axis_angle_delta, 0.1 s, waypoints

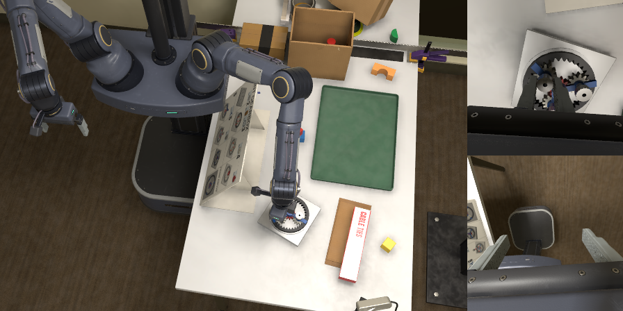R 409 -176 439, 0 0 -100, 0 -100 0, 110. L 459 464 68, 0 0 -100, -97 25 0, 23. Base. Camera 1100 454 1792, -44 -9 -90, -13 99 -4

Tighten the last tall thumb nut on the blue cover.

right position: -0.1 0.0 0.0; rotation: 0.35 -0.94 0.04 0.1
left position: -0.1 0.1 0.0; rotation: 0.00 0.00 -1.00 25.3; gripper: 3.3
base: 0.0 0.0 0.0
